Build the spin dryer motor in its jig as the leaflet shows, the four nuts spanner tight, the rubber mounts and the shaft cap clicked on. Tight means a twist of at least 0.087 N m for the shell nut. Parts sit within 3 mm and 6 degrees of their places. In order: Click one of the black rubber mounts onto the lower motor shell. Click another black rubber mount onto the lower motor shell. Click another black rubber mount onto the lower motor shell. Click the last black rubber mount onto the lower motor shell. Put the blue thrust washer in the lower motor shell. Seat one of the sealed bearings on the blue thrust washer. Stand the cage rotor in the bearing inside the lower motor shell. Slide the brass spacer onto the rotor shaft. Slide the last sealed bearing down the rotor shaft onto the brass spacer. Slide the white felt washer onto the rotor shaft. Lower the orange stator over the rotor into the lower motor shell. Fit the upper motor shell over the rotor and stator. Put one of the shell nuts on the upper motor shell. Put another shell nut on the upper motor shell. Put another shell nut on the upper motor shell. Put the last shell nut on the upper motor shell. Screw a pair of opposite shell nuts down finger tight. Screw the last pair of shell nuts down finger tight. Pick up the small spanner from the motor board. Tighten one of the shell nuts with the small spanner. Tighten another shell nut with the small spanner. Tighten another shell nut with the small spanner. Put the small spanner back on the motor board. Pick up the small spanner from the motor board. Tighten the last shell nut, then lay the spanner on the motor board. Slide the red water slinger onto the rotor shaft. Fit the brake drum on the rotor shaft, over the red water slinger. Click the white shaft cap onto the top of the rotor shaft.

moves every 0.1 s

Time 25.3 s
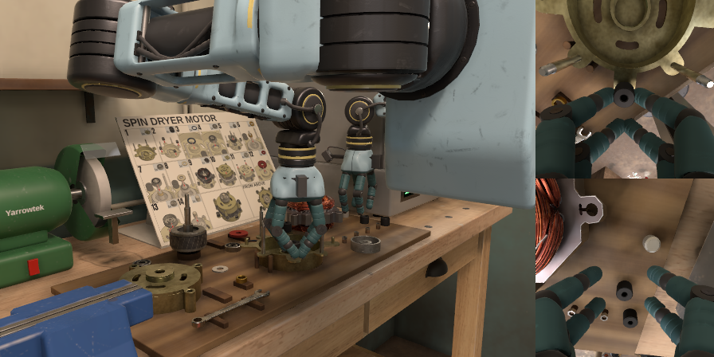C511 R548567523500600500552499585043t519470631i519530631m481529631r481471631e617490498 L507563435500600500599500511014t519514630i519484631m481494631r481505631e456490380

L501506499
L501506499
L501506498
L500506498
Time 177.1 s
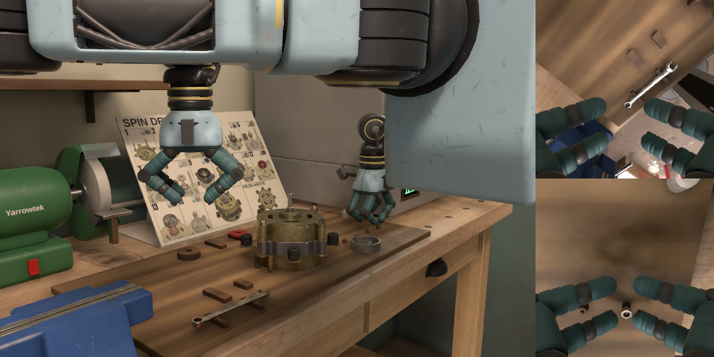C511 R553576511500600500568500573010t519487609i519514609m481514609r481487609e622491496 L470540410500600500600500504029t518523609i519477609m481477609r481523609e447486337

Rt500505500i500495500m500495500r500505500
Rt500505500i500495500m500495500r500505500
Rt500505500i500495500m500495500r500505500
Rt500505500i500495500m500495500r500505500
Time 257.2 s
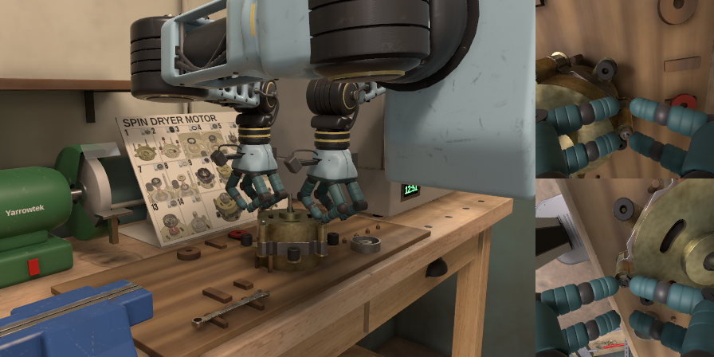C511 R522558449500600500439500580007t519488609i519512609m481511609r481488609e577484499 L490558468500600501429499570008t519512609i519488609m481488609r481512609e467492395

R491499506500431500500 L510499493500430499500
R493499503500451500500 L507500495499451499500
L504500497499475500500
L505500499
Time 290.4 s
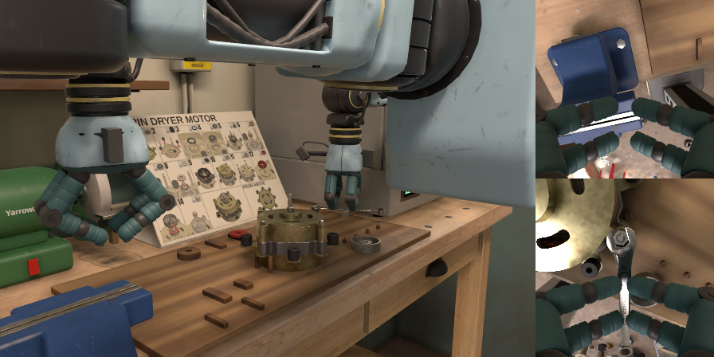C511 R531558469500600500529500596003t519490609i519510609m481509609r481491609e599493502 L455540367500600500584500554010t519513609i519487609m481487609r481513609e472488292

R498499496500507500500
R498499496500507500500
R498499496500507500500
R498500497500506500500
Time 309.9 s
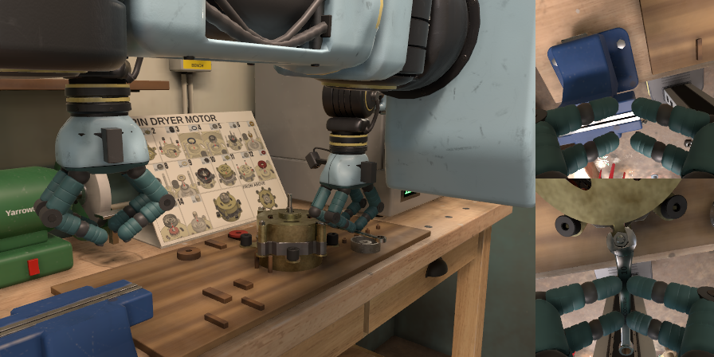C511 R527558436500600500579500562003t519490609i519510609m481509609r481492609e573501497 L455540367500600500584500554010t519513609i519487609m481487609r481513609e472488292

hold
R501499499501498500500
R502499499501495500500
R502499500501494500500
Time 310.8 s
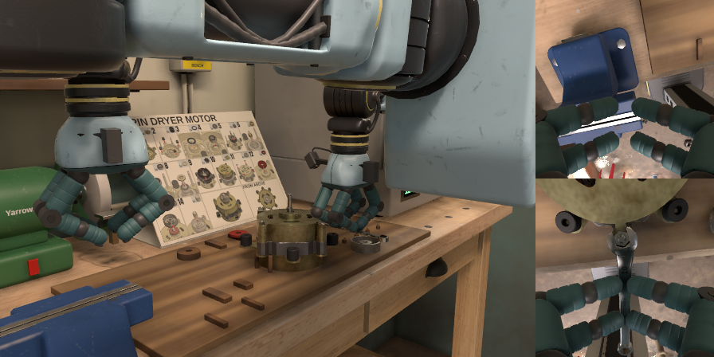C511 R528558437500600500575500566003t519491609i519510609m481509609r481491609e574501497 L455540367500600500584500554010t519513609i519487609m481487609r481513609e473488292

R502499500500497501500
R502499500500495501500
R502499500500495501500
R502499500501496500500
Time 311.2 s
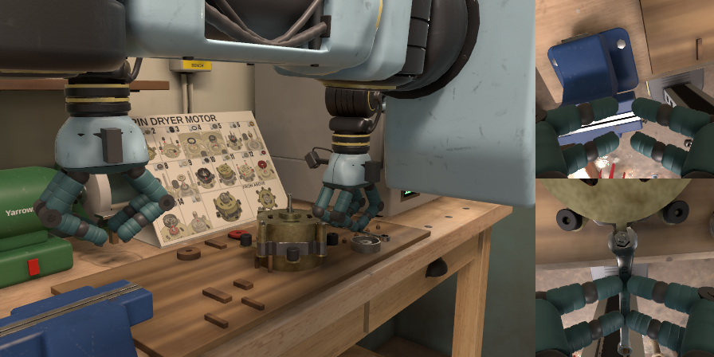C511 R528558437499600500572501569003t519491609i519510609m481509609r481491609e574501497 L455540367500600500584500554010t519513609i519487609m481487609r481513609e472488292

R501498500
R501497499
R501495499
R501494499
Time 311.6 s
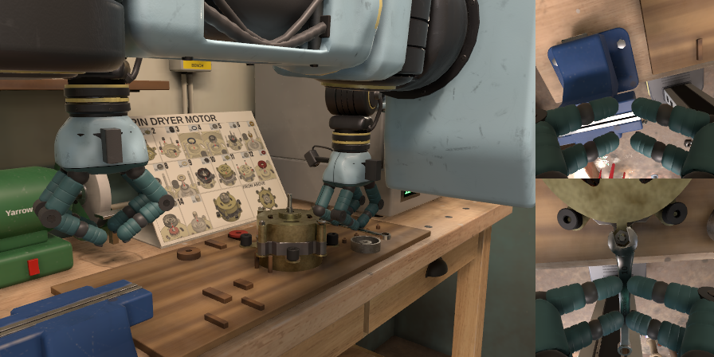C511 R528557437500600501571500570003t519491609i519510609m481509609r481491609e574500497 L455540367500600500584500554010t519513609i519487609m481487609r481513609e472488292

R501494499
hold
hold
hold
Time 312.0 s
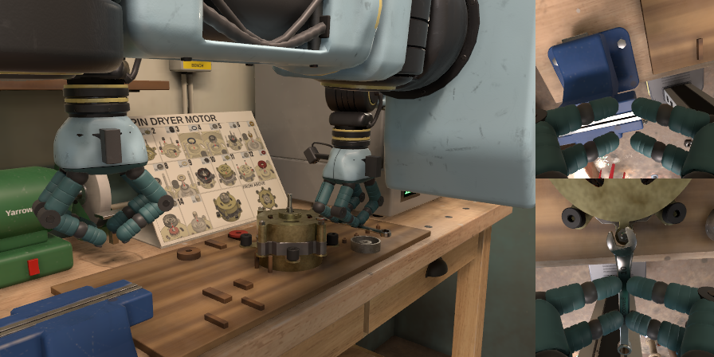C511 R528556437500600501571500571003t519490609i519509608m481508608r481491610e574500497 L455540367500600500584500554010t519513609i519487609m481487609r481513609e472488292

hold
hold
R496499502499496500500i500492494m500491493r500509492
R490498504499492500500
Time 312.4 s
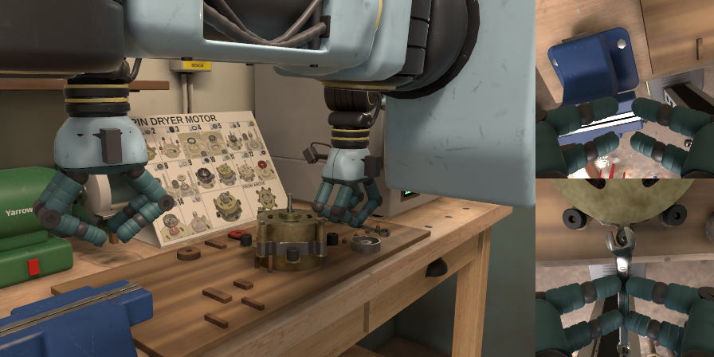C511 R527556437500600500569500572003t519490610i519509607m481508608r481490610e574500498 L455540367500600500584500554010t519513609i519487609m481487609r481513609e472488292

R480497507499484500500
R471497509500478500500
R464499511500473500500i500492496m500492494r500510491
R461501512500471500500
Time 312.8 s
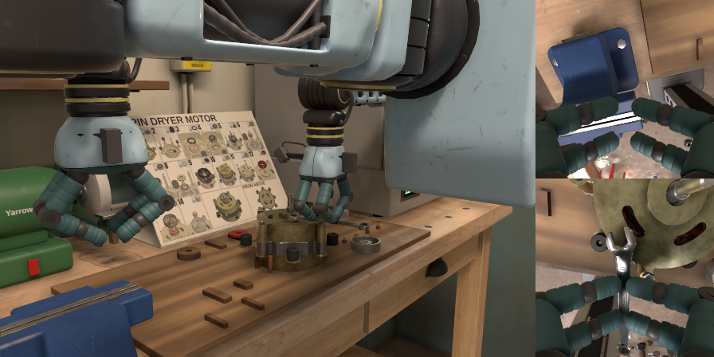C511 R517555440501600500548500588003t519490610i519509607m481508608r481491610e570498496 L455540367500600500584500554010t519513609i519487609m481487609r481513609e472488292

R466501510500474501500
R474501508500479501500
R485501505500487501500
hold
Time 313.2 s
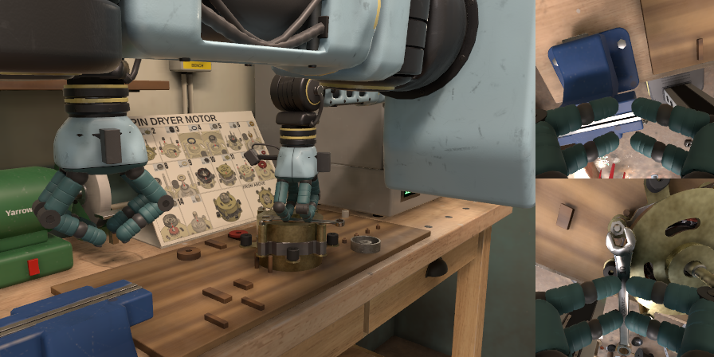C511 R508556443501600500527500596003t519490610i519509608m481508608r481491610e564498494 L455540367500600500584500554010t519513609i519487609m481487609r481513609e472488292

hold
R500500501500500501500
Rt500507494i500493496
hold
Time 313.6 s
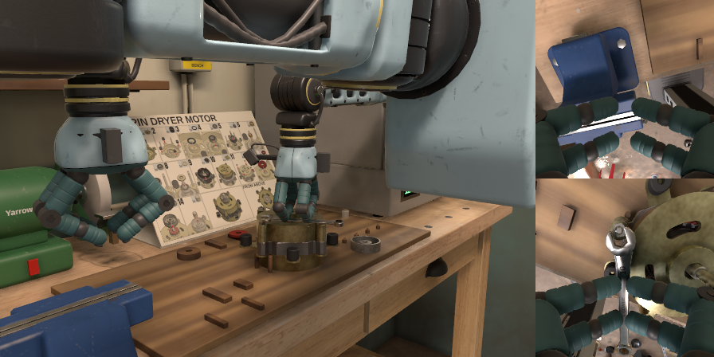C511 R508556443500600500527500596003t519490610i519509608m481508608r481491610e564498494 L455540367500600500584500554010t519513609i519487609m481487609r481513609e472488292

R501500499499504500500
R502500496499508500500
R502500494499512500500
R502499493500513500500
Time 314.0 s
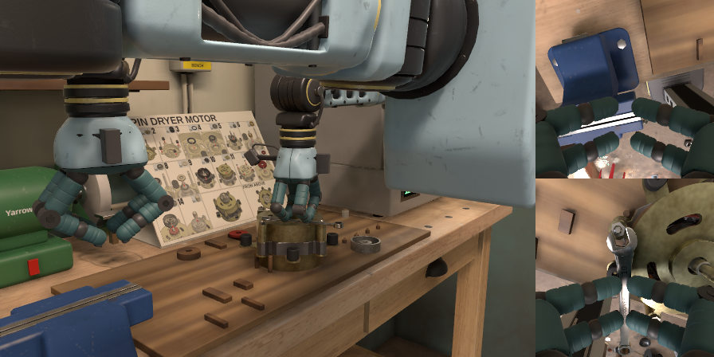C511 R508556441500600499536501593003t519490609i519510609m481509609r481491609e564498494 L455540367500600500584500554010t519513609i519487609m481487609r481513609e472488292

R502499492500513500500
R502499492500513500500
R501500492500514501500t500506496i500491493
R500501494500513501500
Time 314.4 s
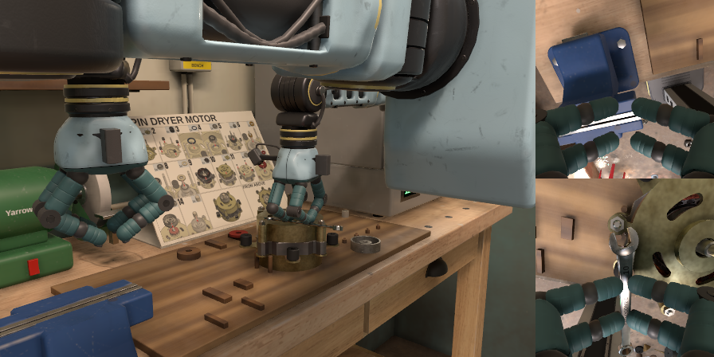C511 R508556439500600500550500586002t519491608i519510610m481509610r481492607e562499493 L455540367500600500584500554010t519513609i519487609m481487609r481513609e472488292

R500503495500511500500
R500504497500507500500
R500504499t500505498i500490491m500489491r500508495
hold
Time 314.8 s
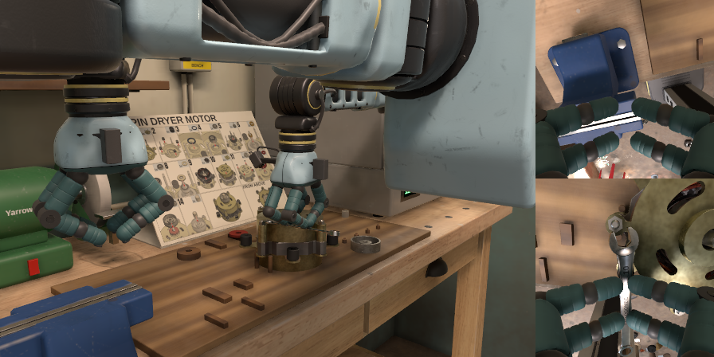C511 R507557438500600500557500582002t519491608i519510610m481509610r481492608e561500492 L455540367500600500584500554010t519513609i519487609m481487609r481513609e472488292

R500501501
hold
hold
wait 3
R502500499t500504498i500489490m500489489r500507495
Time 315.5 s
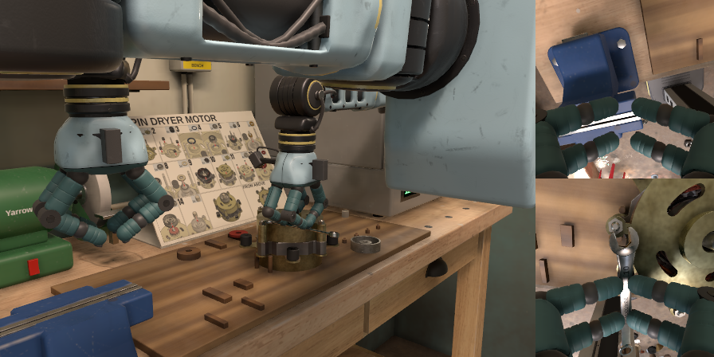C511 R507558438499600500557500582002t519491608i519510610m481509610r481492608e561500492 L455540367500600500584500554010t519513609i519487609m481487609r481513609e472488292

hold
R502500498
hold
hold
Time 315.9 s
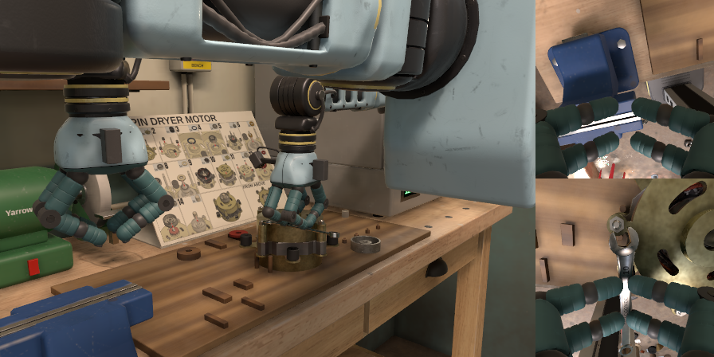C511 R507558437499600500557500582003t519491608i519510610m481509609r481492608e561500492 L455540367500600500584500554010t519513609i519487609m481487609r481513609e472488292

hold
hold
hold
R501500500501500499500i500491493m500491493
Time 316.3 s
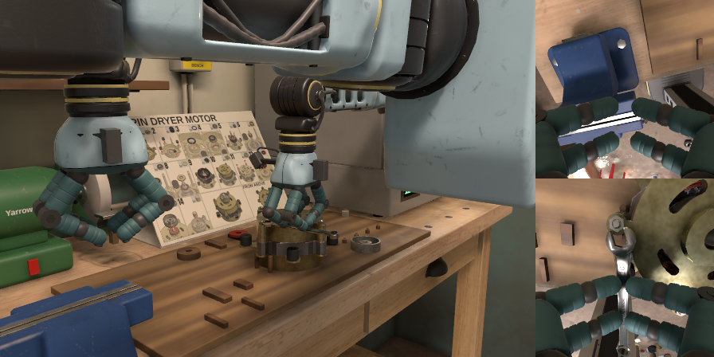C511 R507558437499600500557500582002t519490610i519508607m481507607r481490610e561500492 L455540367500600500584500554010t519513609i519487609m481487609r481513609e472488292

R500500499502500498500i500492495m500492494r500510493
hold
R499500499
R499500498500502500500
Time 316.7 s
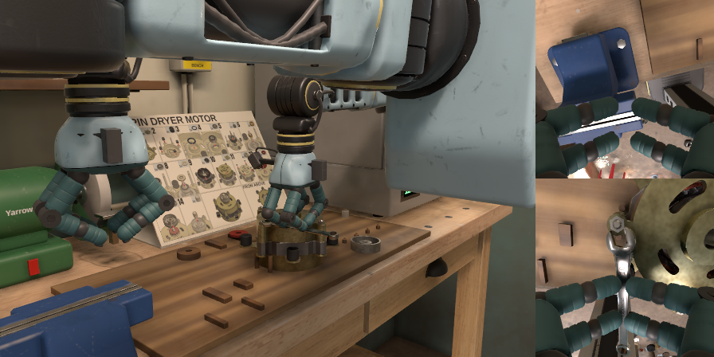C511 R507558437501600502558498581002t519490610i519508607m481507607r481490610e560500491 L455540367500600500584500554010t519513609i519487609m481487609r481513609e472488292

R498500497500505500500t500507495i500493496m500493495r500510492
R497500496500508500500
R497500495500510500500
R496500495500510500500r500511491
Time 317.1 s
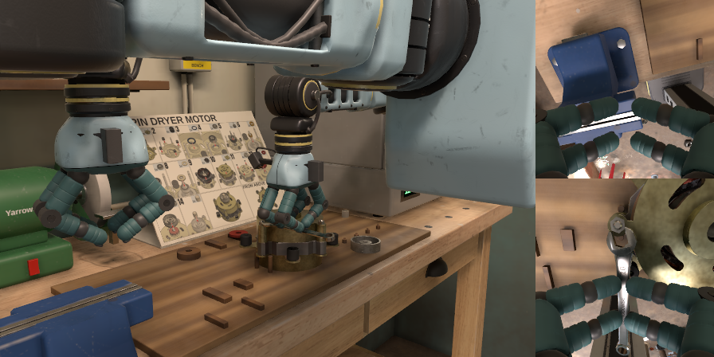C511 R506558436501600502566498575002t519490610i519509607m481507607r481490610e558500490 L455540367500600500584500554010t519513609i519487609m481487609r481513609e472488292

R496500496499509500500
R496500498499507500500
R501500501500499500500
hold
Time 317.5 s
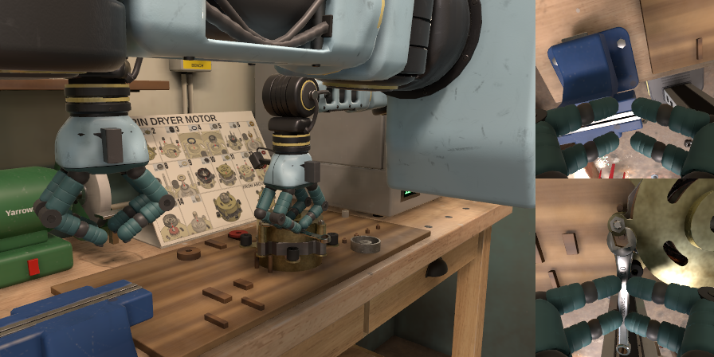C511 R505558435501600502570498572003t519490610i519509607m481507607r481490610e557501489 L455540367500600500584500554010t519513609i519487609m481487609r481513609e472488292

hold
hold
hold
Rt500507494i500493497m500493496r500511490
hold
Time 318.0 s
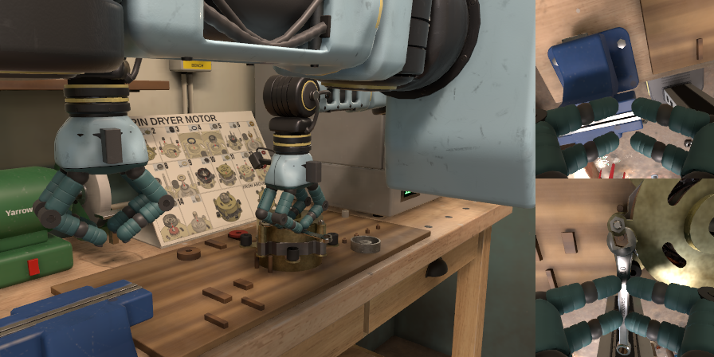C511 R505558436501600502568498573003t519490610i519509608m481508607r481490610e558500490 L455540367500600500584500554010t519513609i519487609m481487609r481513609e472488292

hold
R502499500499499501500
R504499500498497501500
R506499502498494501500i500491494m500491493
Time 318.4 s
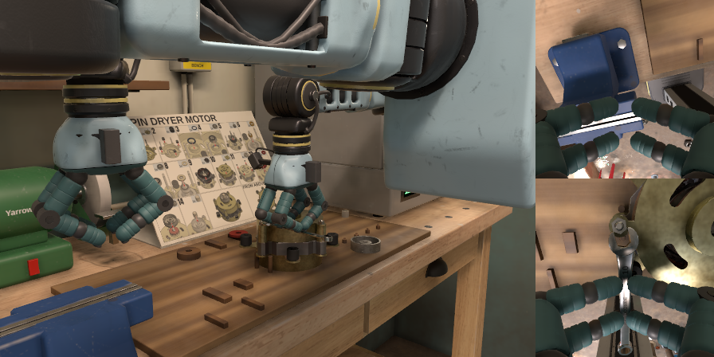C511 R505558436501600501567499574003t519491609i519510610m481509609r481492609e558501490 L454540367500600500584500554010t519513609i519487609m481487609r481513609e472488292

R507499504499490501500
R507499504500490501500
Rt500505496i500490492m500490492r500509492
hold
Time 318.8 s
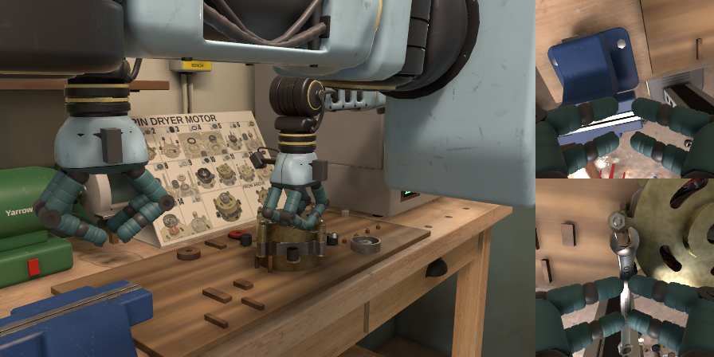C511 R507558437500600500559500580002t519492607i519510611m481509610r481492607e560500491 L455540367500600500584500554010t519513609i519487609m481487609r481513609e473488292

Rt500504498r500508494
hold
hold
Rr500507495
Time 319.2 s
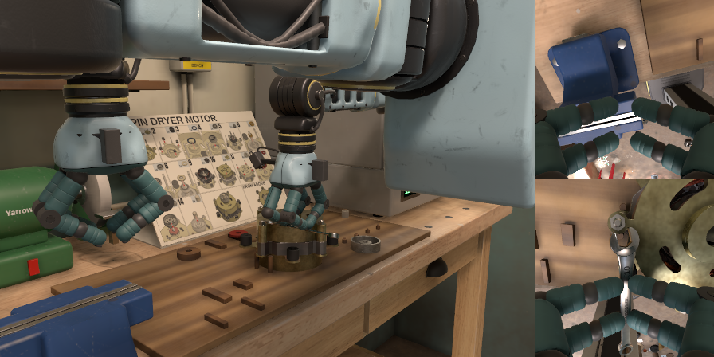C511 R507558437500600500559500581002t519492607i519510611m481509610r481492607e560500491 L455540367500600500584500554010t519513609i519487609m481487609r481513609e472488292

R501500500t500503499i500491492m500491492r500506496
hold
Rr500505497
Rt500503499i500492493m500492493
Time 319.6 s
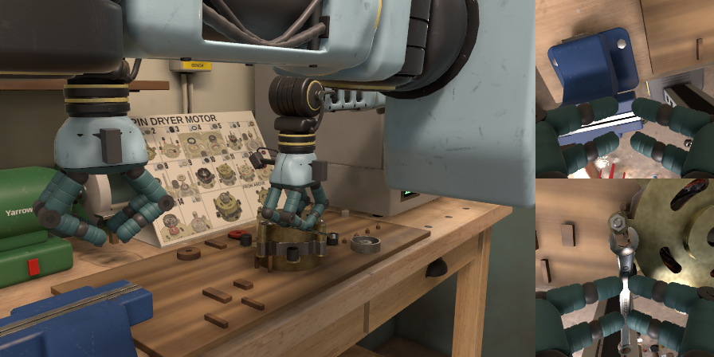C511 R507558437500600500559500581003t519491609i519510610m481509609r481492608e560500491 L455540367500600500584500554010t519513609i519487609m481487609r481513609e472488292

hold
Rt500503498i500493494m500493494
hold
hold
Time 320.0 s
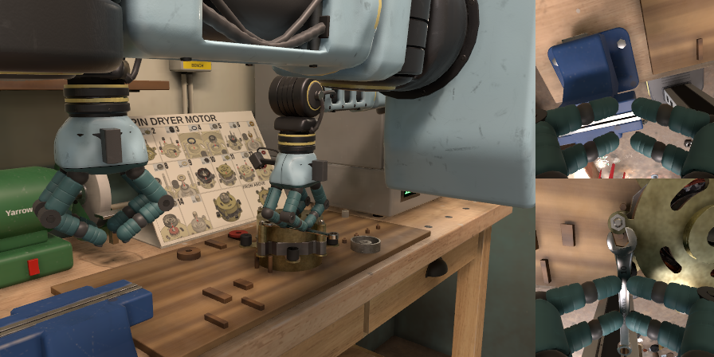C511 R507558437500600500559500581003t519490610i519509609m481508608r481491609e560500491 L455540367500600500584500554010t519513609i519487609m481487609r481513609e472488292

Ri500494496m500494496
hold
hold
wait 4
R501500501500499500500
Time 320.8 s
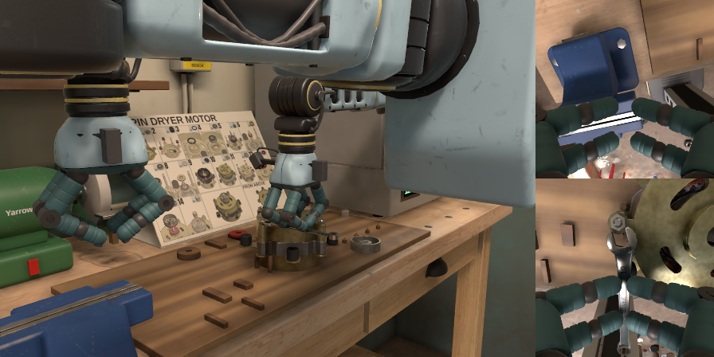C511 R507558437500600500559500581003t519490610i519509609m481508608r481491609e560500491 L455540367500600500584500554010t519513609i519487609m481487609r481513609e472488292

R500500502
hold
R500499501500499500500
Rt500504497i500495496m500495497
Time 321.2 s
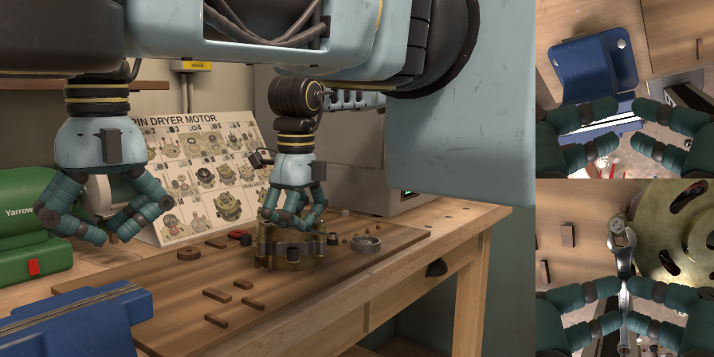C511 R507558437500600500559500581003t519490610i519509609m481508608r481491609e560500491 L455540367500600500584500554010t519513609i519487609m481487609r481513609e472488292

R501499500
hold
hold
hold
hold
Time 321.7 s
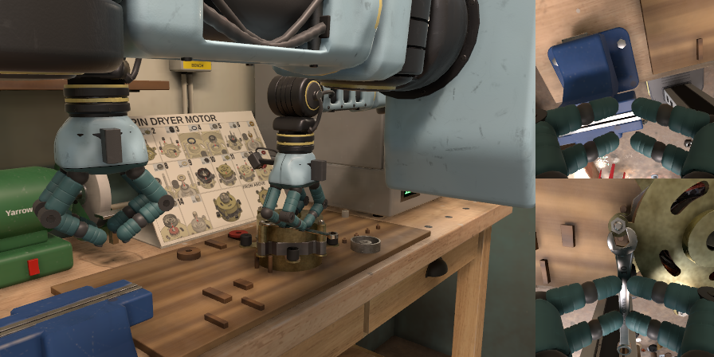C511 R506558437500600500558500581003t519490610i519510609m481508608r481491609e560500491 L455540367500600500584500554010t519513609i519487609m481487609r481513609e472488292

R501500499499501501500
R500499497499504501500
R499499496499507501500
R498499496499508501500
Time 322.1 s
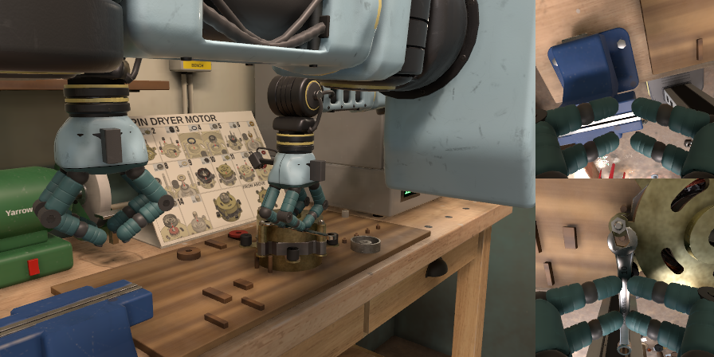C511 R506558437499600499562501578003t519490609i519510609m481508608r481491609e560500491 L455540367500600500584500554010t519513609i519487609m481487609r481513609e472488292

R498500496499508501500
R498500496500508500500
R498499497500508500500
R497499497500507500500
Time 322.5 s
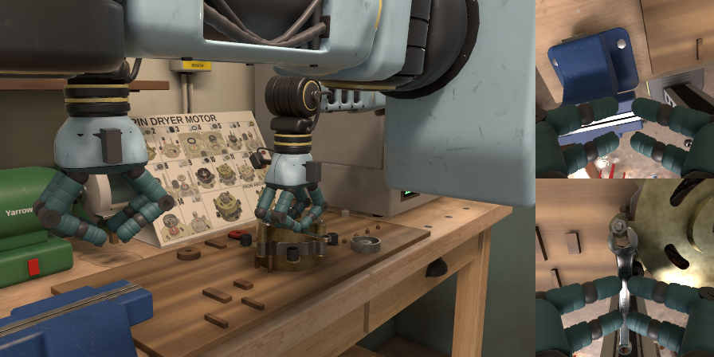C511 R505558435499600499570502572003t519491609i519510609m481508609r481491609e559501490 L455540367500600500584500554010t519513609i519487609m481487609r481513609e473488292

R497499498500506500500
R497500499501505500500
R498500500501504500500
R498500501501502499500
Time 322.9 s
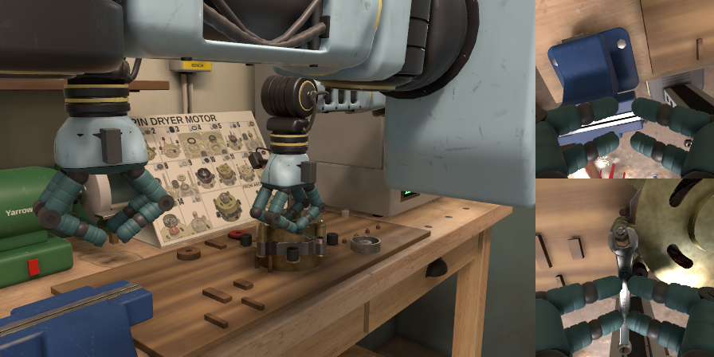C511 R503558435499600500574501567003t519491609i519510609m481508609r481491609e558501490 L455540367500600500584500554010t519513609i519487609m481487609r481513609e473488292

hold
R498500502
hold
hold
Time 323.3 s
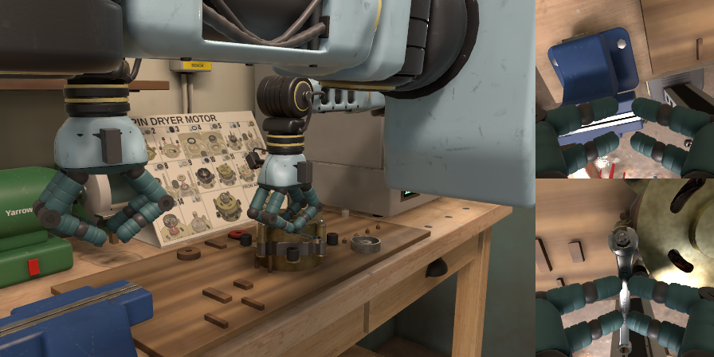C511 R502558436500600500574500567003t519491609i519510609m481508609r481491609e557501489 L455540367500600500584500554010t519513609i519487609m481487609r481513609e472488292

R501499501
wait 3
R498500498500508500500t500504497i500493496m500494496r500508494
R495500495500516500500t500506495i500491494m500492494r500509491
R492500494500522500500r500510491
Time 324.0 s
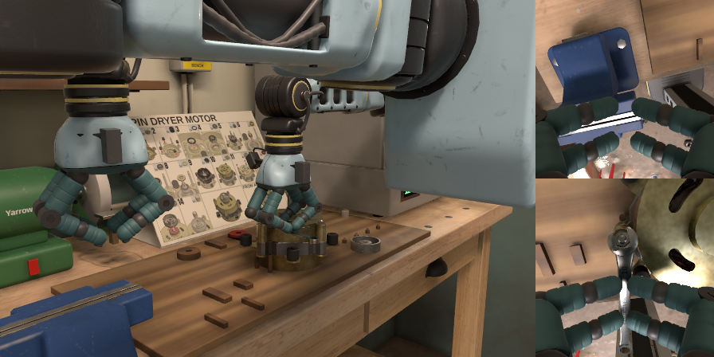C511 R502558435500600500579500561003t519491609i519510609m481509609r481491609e556501488 L455540367500600500584500554010t519513609i519487609m481487609r481513609e472488292

R491499494500524501500m500491494
R491499495500524501500
R490499495500524501500
R490499496500524500500
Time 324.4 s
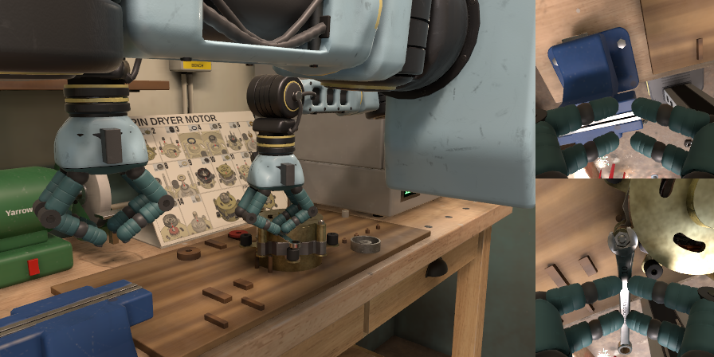C511 R498558433500600500593500536003t519491609i519510609m481509609r481491609e553502486 L455540367500600500584500554010t519513609i519487609m481487609r481513609e472488292

R490499497500523500500
R492499498500519500500
R494499499500514501500
R496499499500510501500
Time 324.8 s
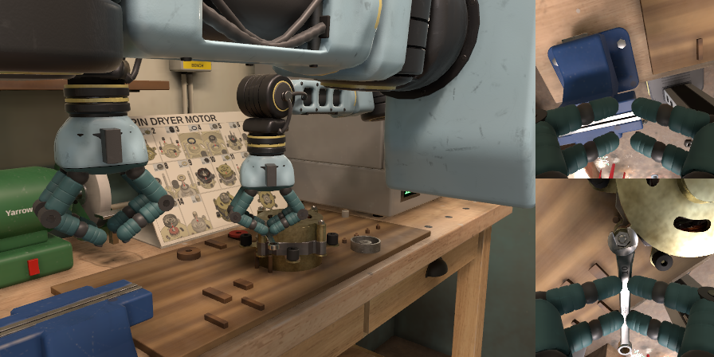C511 R495558432500600500599500513003t519491609i519510609m481509609r481491609e551503484 L455540367500600500584500554010t519513609i519487609m481487609r481513609e472488292

R497499500500508501500
R498499500500506500500
R498500500500506500500
R498500500500506500500
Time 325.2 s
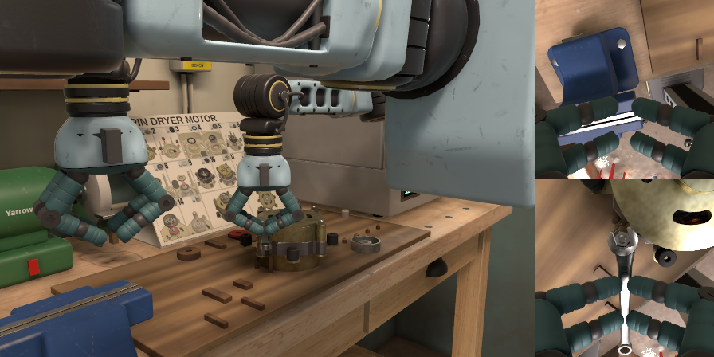C511 R494558432500600500600500504003t519491609i519510609m481509609r481491609e551504483 L455540367500600500584500554010t519513609i519487609m481487609r481513609e472488292

R498499500500506501500
R498499500500506501500
R498499500500505501500
R498499500500506500500
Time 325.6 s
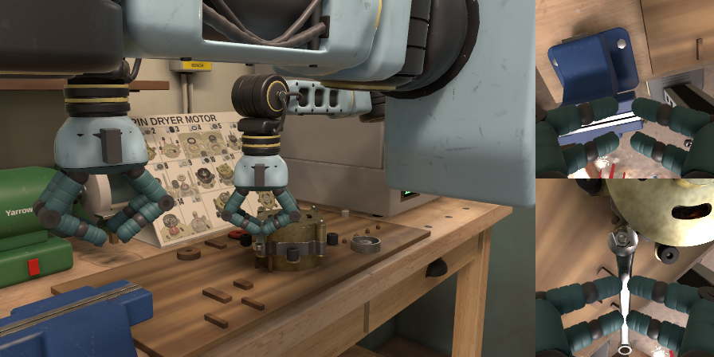C511 R493558432500600500600500496003t519491609i519510609m481509609r481491609e550504483 L455540367500600500584500554010t519513609i519487609m481487609r481513609e472488292

R498499500500506500500
R498499500500506500500
R498499500500506500500
R498499500501506500500
